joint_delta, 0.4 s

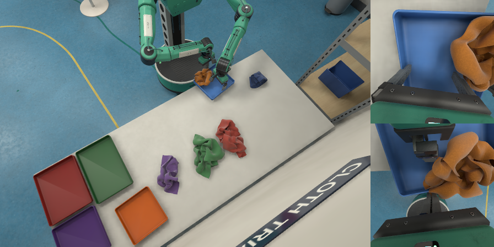R joints 76 32 -94 110 67 -82 72, 527 -85 803, 13 1 -99, 13 -99 0, 2. L joints 79 -2 -94 54 83 -80 -32, 676 -85 797, 1 0 -100, -100 -1 -1, 108. Torso joints 585. Base. Camera 1210 -665 2015, -31 17 -94, 52 85 -1

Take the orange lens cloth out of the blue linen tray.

R503500501497506500495498 L492503484506468535513501 B500500500
